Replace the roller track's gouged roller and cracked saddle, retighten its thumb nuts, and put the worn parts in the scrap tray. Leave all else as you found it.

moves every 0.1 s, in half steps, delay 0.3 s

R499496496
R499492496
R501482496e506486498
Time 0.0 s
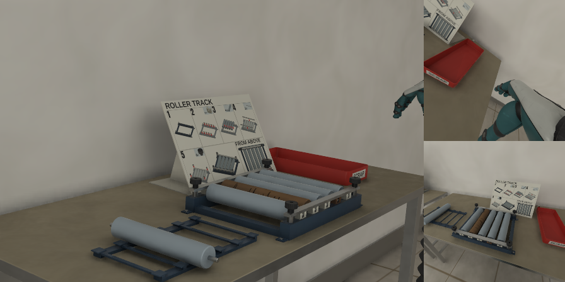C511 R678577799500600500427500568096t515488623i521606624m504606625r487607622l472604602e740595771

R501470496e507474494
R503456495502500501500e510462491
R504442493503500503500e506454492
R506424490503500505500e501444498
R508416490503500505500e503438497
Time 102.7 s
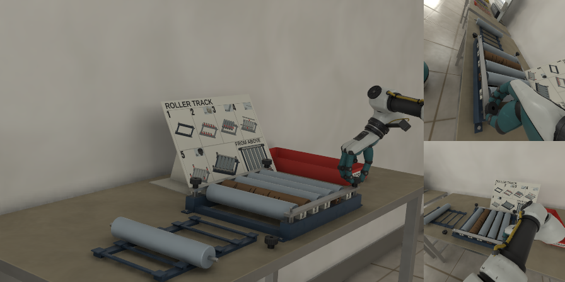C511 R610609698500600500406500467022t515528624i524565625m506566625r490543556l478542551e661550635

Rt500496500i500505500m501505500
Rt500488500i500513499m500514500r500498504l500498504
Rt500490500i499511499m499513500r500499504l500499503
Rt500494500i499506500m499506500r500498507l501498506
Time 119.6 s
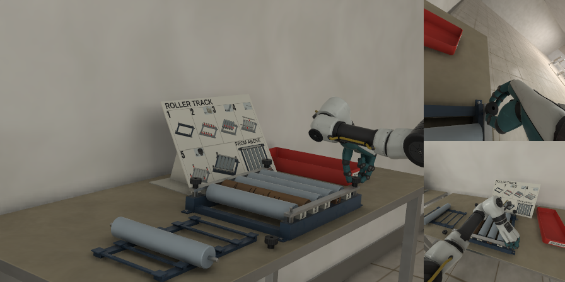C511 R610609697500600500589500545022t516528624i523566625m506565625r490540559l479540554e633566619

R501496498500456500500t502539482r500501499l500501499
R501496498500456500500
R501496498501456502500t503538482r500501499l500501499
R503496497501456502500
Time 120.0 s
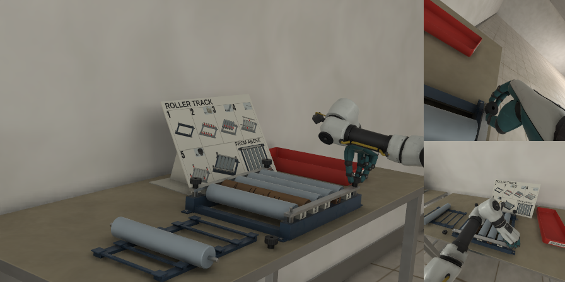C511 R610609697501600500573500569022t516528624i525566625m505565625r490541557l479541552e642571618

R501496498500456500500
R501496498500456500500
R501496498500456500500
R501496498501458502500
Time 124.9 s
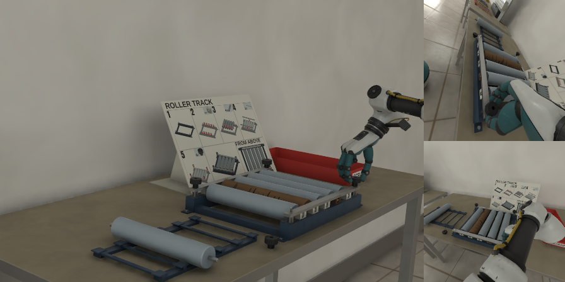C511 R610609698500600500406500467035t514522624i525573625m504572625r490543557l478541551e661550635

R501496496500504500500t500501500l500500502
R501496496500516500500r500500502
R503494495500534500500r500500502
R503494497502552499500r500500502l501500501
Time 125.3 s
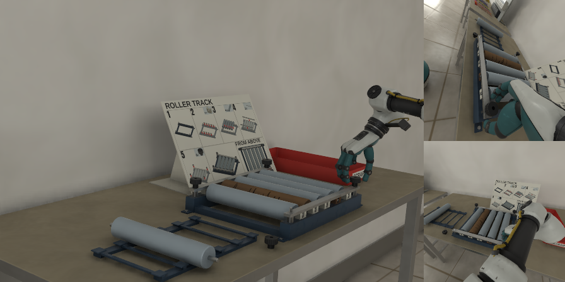C511 R610609698500600500406500467048t515515624i524578625m506578625r490541561l478540557e661550635

R503494495502564501500r500500502
R501496496501570502500
R500496494501568502500r500499501l500499501
R499496496501566502500
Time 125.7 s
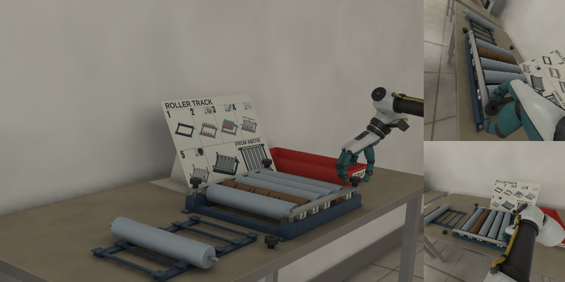C511 R610609698501600500401501485047t515516624i524578625m506578625r490541564l478540558e671550635

R499496496500564500500r500499501
R497496497501564502500
R497496497501564502500
R498498494501568502500
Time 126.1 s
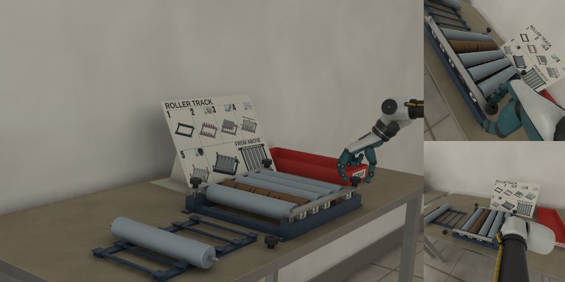C511 R611609698501600500404501529047t515516624i524578625m506578625r490540565l479539560e687542634

R499498496500572500500
R499496496500578500500
R499496498500584500500
R499496498500586500500
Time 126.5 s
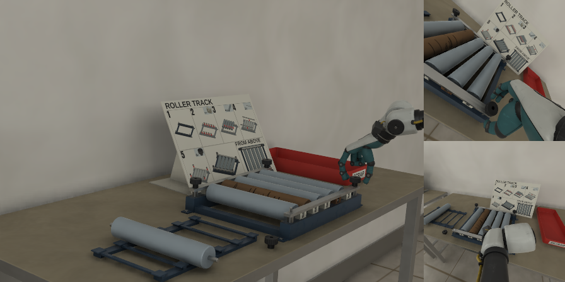C511 R610609697500600500424500566047t515516624i524578625m506578625r490540566l479539560e691542633

R499498498500588500500
R498496499500588500500
R499498496499590498500
R499498496499588498500
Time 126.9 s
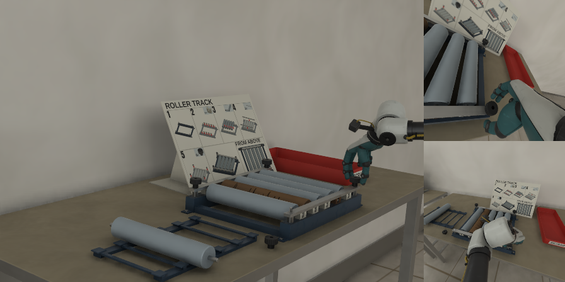C511 R610609697500600500468500595047t515516624i524578625m506578625r490540566l479539560e685557627

R499500496499588498500
R497498497499588498500
R497498497499588498500
R498498494498588499500
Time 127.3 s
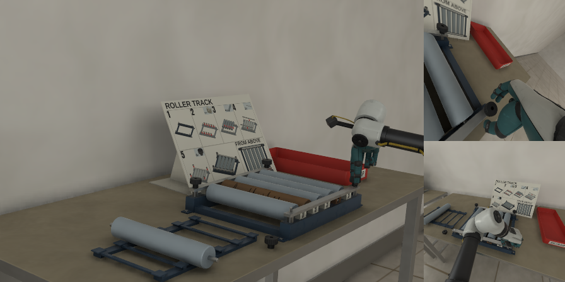C511 R610609697499600500525500597047t515516624i524578625m506578625r490540566l479539560e666571620

R499498496498588499500
R499496496499576498500
R501494496499560498500
R502496493499536498500
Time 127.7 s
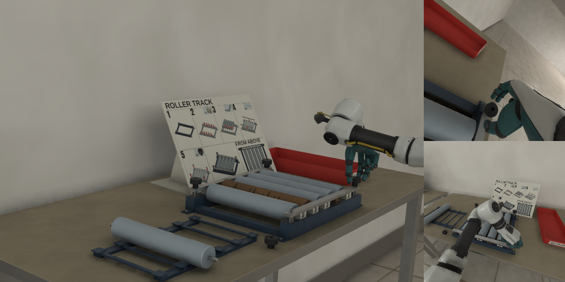C511 R610609697499600500574500567047t515516624i524578625m506578625r490540566l479539560e644571618

R503496495500518500500
hold
hold
Rt500502500i500498500m500498500
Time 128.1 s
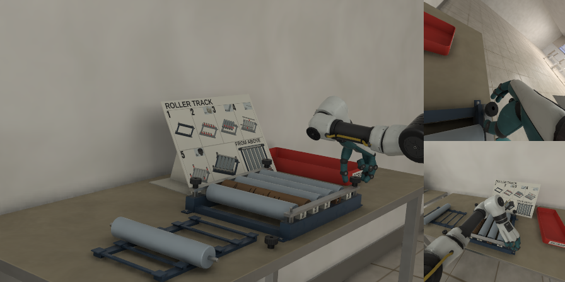C511 R610609697500600500595500532047t515516624i524578625m506578625r490540566l479539560e630563620

Rt500505500i500495500m500495500
hold
Rt500504500i500495500m500495500
Rt500504500i500495500m500495500
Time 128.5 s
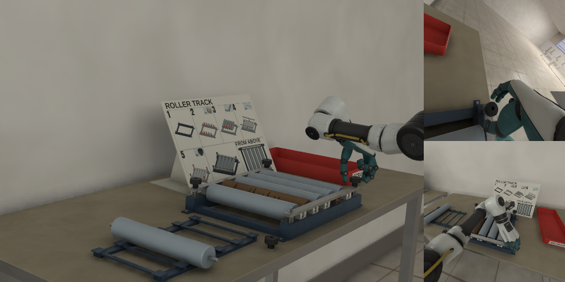C511 R610609697500600500596500529045t515516624i524577625m506577625r490540566l479539560e629562620

Ri500495500m500495500
Rt500504500i500495500m500495500
Rt500504500i500495500m500495500
Rt500504500i501500500m500495500
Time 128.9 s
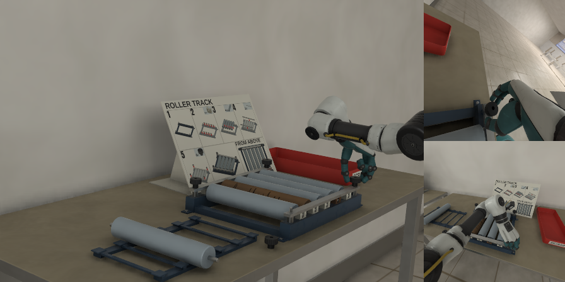C511 R610609697500600500596500530033t515522624i524570625m506570625r490540566l479539560e629562620

Rt500499500i500501500m500495500
Rt501510498i499494499m500495498r500500499l500500499
Rt502525492i498486496m500489495r500500497l501500498
Rt502525492l501500497
Rt503527490i498486495m499488494r500500497
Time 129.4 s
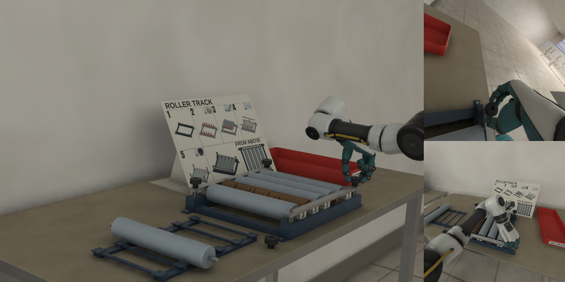C511 R610609697500600500596500530027t515524625i524568626m506565626r490540566l479539560e629562620

Rt503528490m499487494r500500497l501500497
R501494498t503527490r500500497
Rr500500497l501501498
Rr500501497l500500498
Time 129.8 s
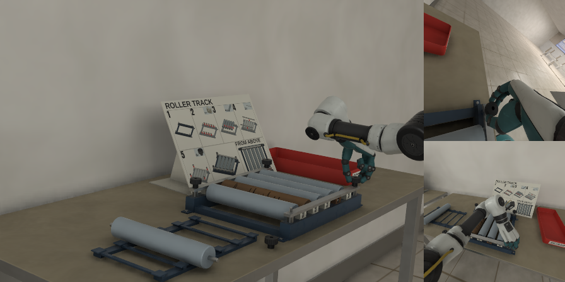C511 R610609697500600500596500530023t515527624i524566625m506565625r490540563l479539557e629562620

hold
Rr500501497l500501498
hold
hold
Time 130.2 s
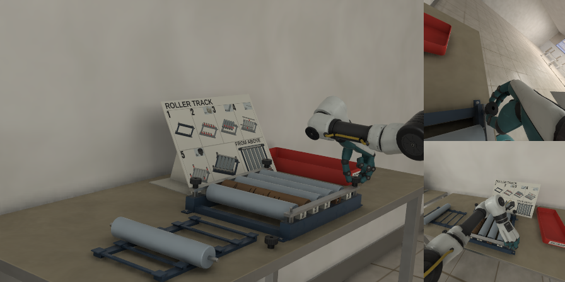C511 R610609697500600500595500530023t515527624i524566625m505564625r490540560l479539554e629562620

R501492498500492500500r500501499l500501499
R501492498500482500500
R501492498500470500500
R502494499500462500500r500501499l500501499
R502494499500458500500t502529489i498484495m500486494
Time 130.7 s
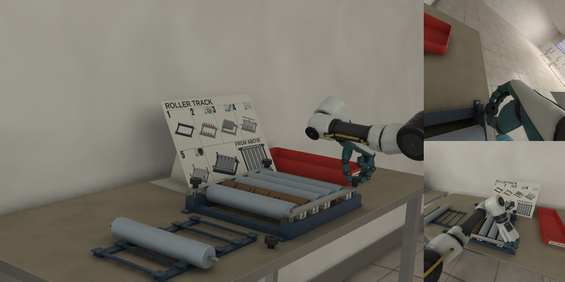C511 R610609697500600500595500531023t515527624i524566625m505564625r490541557l479540552e629562620

R501494498502456501500t502531488m500485493r499501499
R501494498502456501500t503534485i497482494m500484492
R501494498500456500500t504538483i497480493m500482491
R502492499500456500500
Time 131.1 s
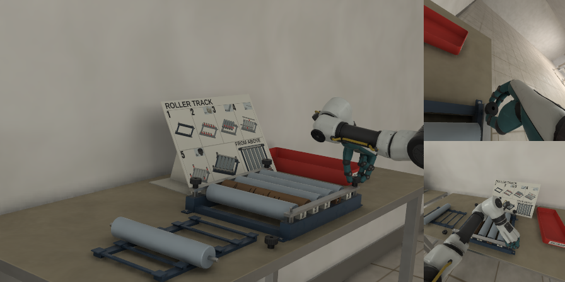C511 R610609697500600499586500551023t516527624i524566625m505564625r490542556l478542551e636568619

R502492499500456500500
R501492498500456500500
R501494498500456500500
R499494498500456500500
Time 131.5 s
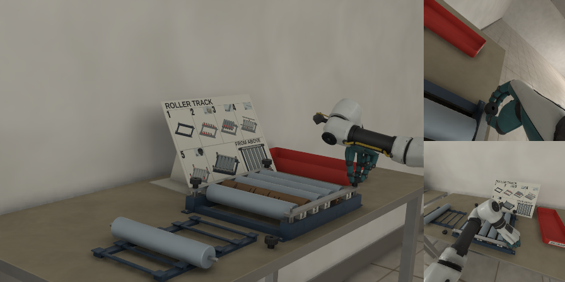C511 R610609697500600500567500574022t515527624i524565625m506564625r489543556l478542551e647572618

R499494498501458502500
R499494498501458502500
R501494498500456500500
R501494498500456500500
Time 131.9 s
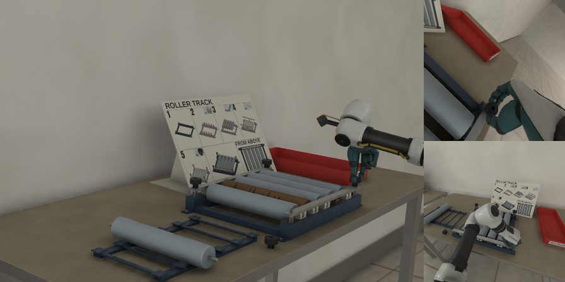C511 R610609697501600500543500590022t515527624i525565625m506564625r489543556l478542551e657573619

R499494498500456500500
R499494498500456500500
R499494498500456500500
R501494498501456502500
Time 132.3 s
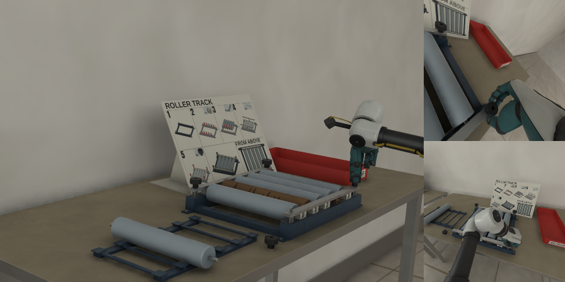C511 R610609697500600500516500599022t515528624i525565625m506564625r489543556l478542551e668570621

R501494498501458502500
R499492498500456500500
R499494498500456500500
R499494498500456500500
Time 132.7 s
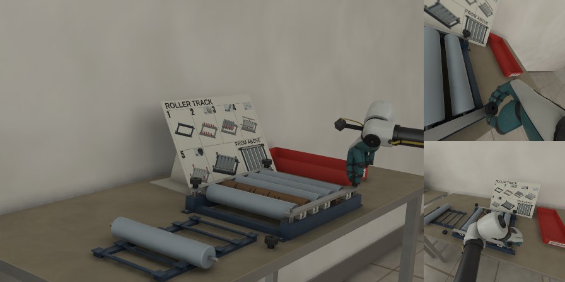C511 R610609697500600500487500599022t515528624i525565625m506564625r489543556l478542551e679564624

R501494498500458500500
R501494498500458500500
R501494496500456500500
R501494496500456500500
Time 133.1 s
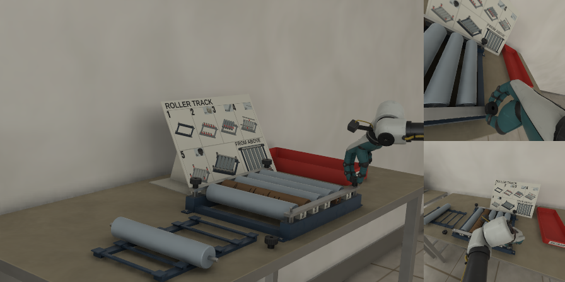C511 R610609698500600500459500591022t515528624i525565625m506564625r489543556l478542551e687554628

R501494496500456500500
R501494496498458501500
R501494496498456501500
R501494496500456500500
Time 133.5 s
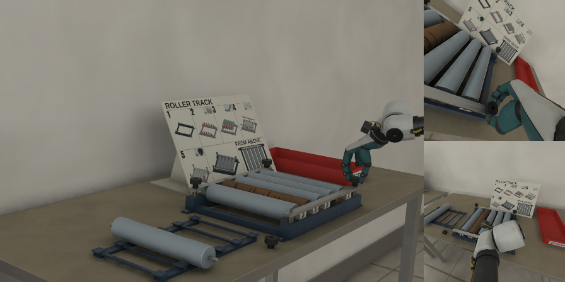C511 R610609698500600500435500576022t515528624i525565625m506564625r489543556l478542551e691545631

R501494496500456500500
R501494496500458500500
R501494496500456500500t505537483i496479492
R501494496500456500500
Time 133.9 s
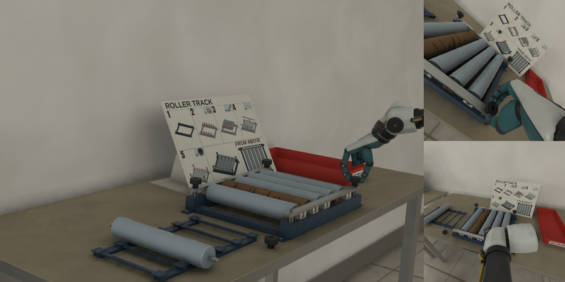C511 R610609698500600500416500554022t515528624i525565625m506564625r489543556l478542551e690540633

R501494496500456500500
R501494496500456500500
R501494496500456500500
R503494495500456500500
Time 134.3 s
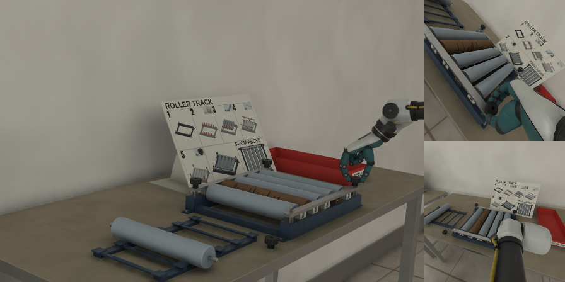C511 R610609698500600500404500529022t516528624i525565625m506564625r489543556l478542551e686542634

R503494495500456500500
R503494495502456499500
R501494496502458499500
R501494496501464498500
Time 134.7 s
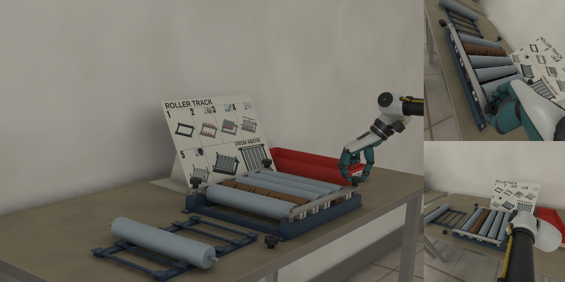C511 R610609698500600500400500501022t516528624i525565625m506564625r489543556l478542551e678547634

R502494493499472498500
R502494493500484500500
hold
hold
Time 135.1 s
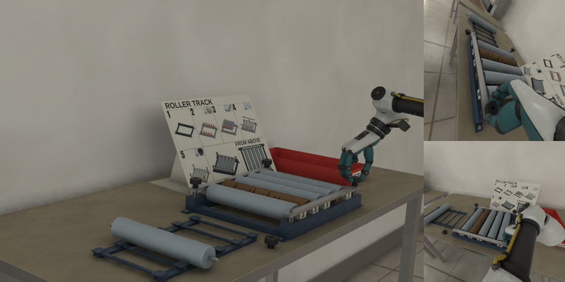C511 R610609698500600500404500474021t517528624i525565625m506564625r489543556l478542551e666550635

hold
Rt501520494i497489497m500491497
Rt500499500i500499500m500499500
Rt500498500i500502500m500502500
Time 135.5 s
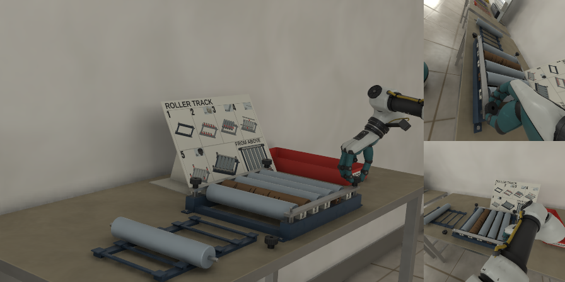C511 R610609698500600500406500467021t516528624i525565625m506564625r489543556l478542551e662550635

Rt500497500i501504500m500504500
Rt500491500i500510500m500511500r500499502l500499501
Rt500488500i499512500m500514500r500498506l501498505
Rt499492500i499507500m501509500r500499504l500499504
Rt499498500m501503500r500499503l501498504
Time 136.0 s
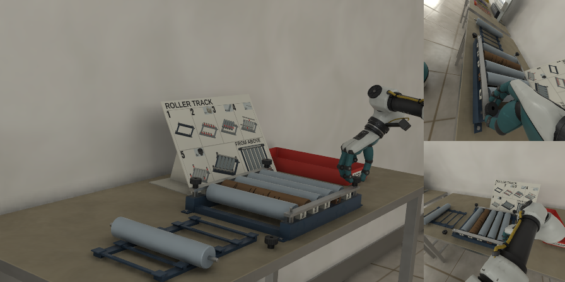C511 R610609698500600500406500467029t516524624i525569625m506568625r489543556l478542551e662550635

Rr500499505l500499504
Rm500499500l501499504
R501494496500508500500r500500504
R501494496500524500500
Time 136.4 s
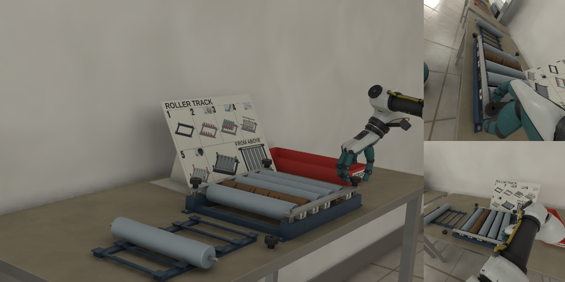C511 R610609698500600500406500467048t515515624i524578626m507579625r490541561l478539556e662550635

R503496497502544499500i499500500l500500501
R503496495502560499500
R503496495500568500500
R500494494501568502500
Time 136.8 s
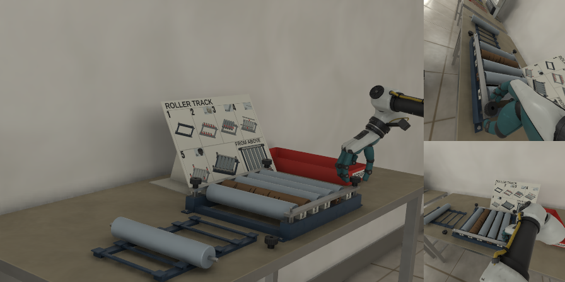C511 R610608698500600500403500476047t515516624i524578626m506578625r490540566l479539559e665550635

R499496496501568502500
R497496497500566500500
R497496497498564501500
R497496497501562502500
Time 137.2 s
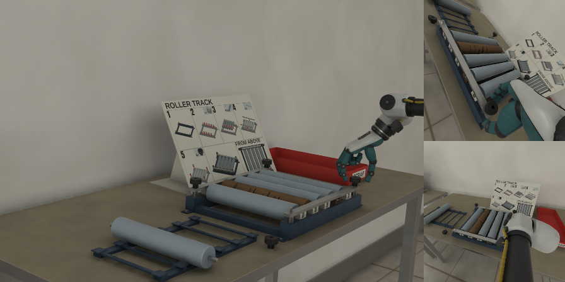C511 R611608698501600500402501519047t515516624i523578626m506578625r490540566l479539560e683545634

R499496496501566502500
R499498496501570502500
R499496496500574500500
R499496498500580500500
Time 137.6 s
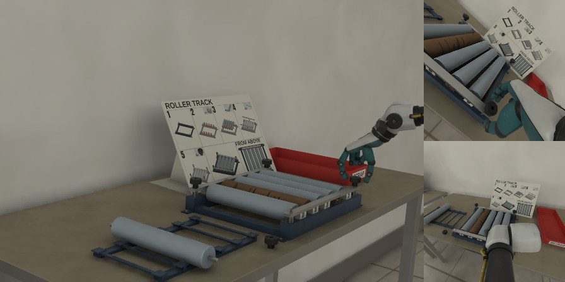C511 R610608698501600500418500557047t515516624i523578626m506578625r490540566l479539560e690540634

R499496498502584499500
R499498498502588499500
R499498496500588500500
R499498496500588500500
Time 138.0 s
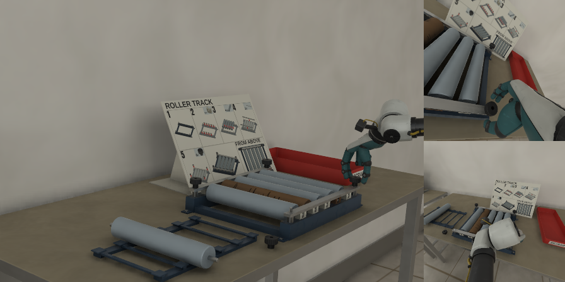C511 R610608698500600500455500589047t515516624i523578626m506578625r490540566l479539560e689550630

R499498498499588498500
R498498499499588498500
R497498497498588499500
R498498494499588498500
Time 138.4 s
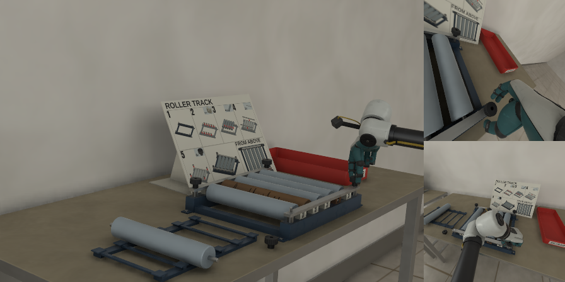C511 R610608698499600500511500599047t515516624i523578626m506578625r490540566l479539560e675567623

R499498496499590498500
R499498496499588498500
R499498496498584499500
R500498494498568499500
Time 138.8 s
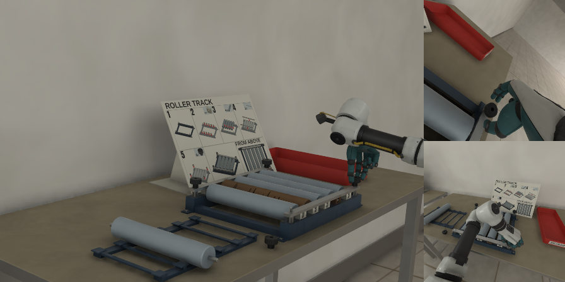C511 R610608698499600501563500578047t515516624i523578626m506578625r490540566l479539560e652572619

R500496494500550500500
R503496495500526500500
hold
hold
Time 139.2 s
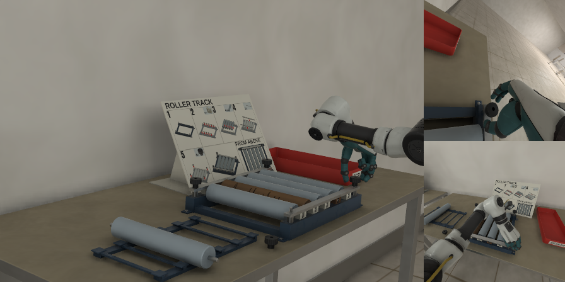C511 R610609698500600500593500537047t515516624i523578626m506578625r490540566l479539560e633565620

hold
hold
hold
hold
R499496496
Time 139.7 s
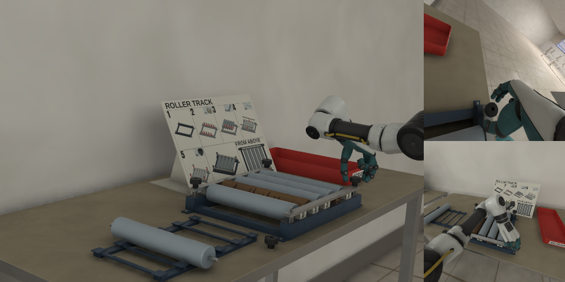C511 R610609697500600500595500530047t515516624i523578626m506578625r490540566l479539560e629562621

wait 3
Rt500505500i500495500m500495500
hold
Ri500495500m500495500
Rt500504500i500494500m500495500
Ri500495500m500495500
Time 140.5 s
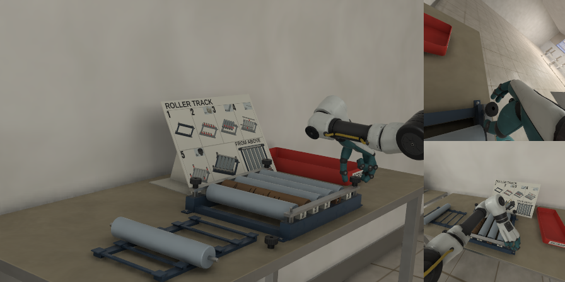C511 R610609697500600500595500530045t515517624i523577626m506577625r490540566l479539560e629562621

Rt500504500i500494500m500495500
Rt500504500i500494500m500495500
Rt500504500i500497500m500495500
Rt500504500i500500499m500500499
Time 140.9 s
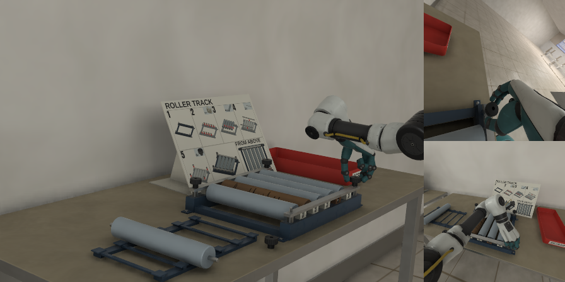C511 R610609697500600500595500530032t515522624i523569626m506570625r490540566l479539560e629562621

R501498496t500510498i499493498m500495498l500500499
Rt502525492i498485496m499488495r500500497l500500498
Rt503534486i498480493m499482492l501500497
Rt504534486m499483493r500500497
Rt504535486i497479493m499482493r500500497l501501497
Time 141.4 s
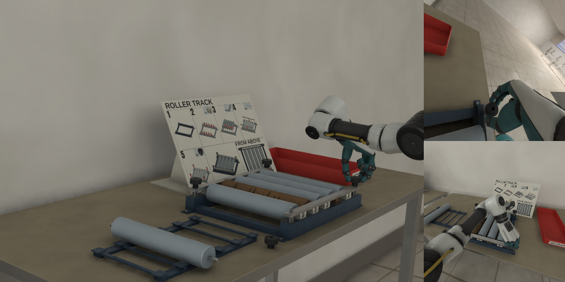C511 R610609697500600500595500530025t515526624i524566625m506566625r490540566l479539559e629562621

Rt504535485i496480493
Rr500500497l500500498
Rt505538483i496479492m500482492r500501497l500500498
Rt505539481i496478491m501481491l500500498
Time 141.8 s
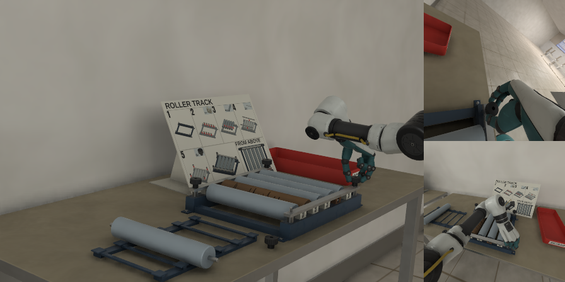C511 R610609697500600500595500530022t515527624i525564625m505565625r490540561l479539556e629562621

R501496496500494500500r500501497l500501498
R503496495500486500500t504539482i497477491r500501498
R501496496500474500500r500501498l500501499
R501496498500466500500
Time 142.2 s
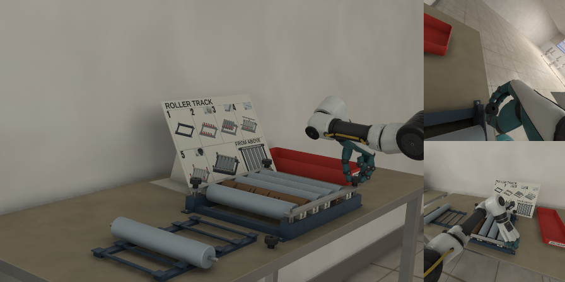C511 R610609697500600500595500530022t516527624i523565626m506565625r490541558l479540553e629562621

R501496498500460500500
R501496498500456500500r500501499l500501499
R501496498501456502500
R501496498501456502500
